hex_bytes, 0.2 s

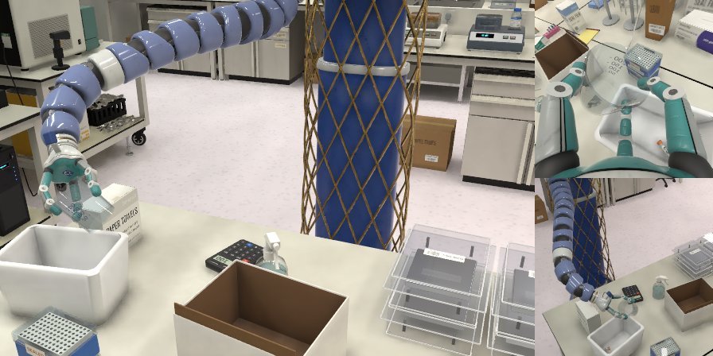R -402 518 989, 32 46 -83, -80 60 3, 66, tips 0 -65 151, 23 18 149, -23 18 149. Camera 774, -1 42 91, 100 1 0

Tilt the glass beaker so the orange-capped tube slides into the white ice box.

8677D37E97F07BB42BA38800800800800800800800800800
